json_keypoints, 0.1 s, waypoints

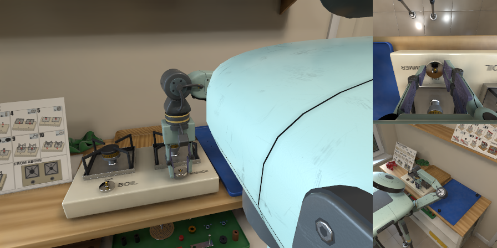R 502 187 96, 0 0 -100, -5 100 0, 40. Base. Camera 6 233 443, 91 -13 -39, -15 -99 -4
{"arm": {"points": [501.5, 187.1, 216.0, 503.3, 157.1, 96.0, 500.5, 217.4, 96.1]}, "base": [0.0, 0.0, 0.000]}

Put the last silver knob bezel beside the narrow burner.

{"arm": {"points": [501.6, 187.2, 212.8, 503.2, 159.1, 92.9, 500.1, 214.7, 92.8]}, "base": [-0.4, 0.0, 0.000]}
